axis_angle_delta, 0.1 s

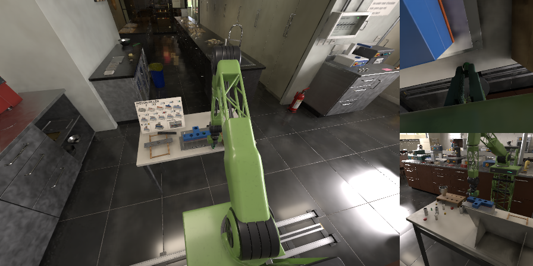R 699 -73 16, 1 0 -100, 3 -100 0, 10. Base. Camera 19 179 938, 68 -13 -72, -19 -98 0

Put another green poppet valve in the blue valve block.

position: 0.0 0.0 0.6; gripper: 0.0
base: 0.0 0.0 0.0
